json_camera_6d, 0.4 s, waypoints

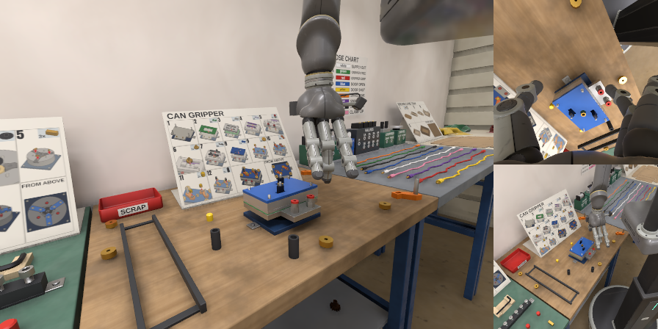R 171 3 525, 7 98 18, -9 19 -98, 118, tips 0 -74 176, 30 124 157, 0 67 178, -30 125 157. Base. Camera 241, -6 -97 -22
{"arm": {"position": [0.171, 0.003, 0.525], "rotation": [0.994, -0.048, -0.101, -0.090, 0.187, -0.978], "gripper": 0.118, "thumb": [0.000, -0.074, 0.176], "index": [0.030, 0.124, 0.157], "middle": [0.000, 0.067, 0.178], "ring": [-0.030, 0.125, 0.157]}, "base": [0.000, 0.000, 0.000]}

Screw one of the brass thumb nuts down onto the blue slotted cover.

{"arm": {"position": [0.284, 0.023, 0.525], "rotation": [0.742, 0.104, -0.662, -0.669, 0.169, -0.723], "gripper": 0.088, "thumb": [0.000, -0.062, 0.176], "index": [0.030, 0.125, 0.157], "middle": [0.000, 0.048, 0.178], "ring": [-0.030, 0.125, 0.156]}, "base": [0.000, 0.000, 0.000]}
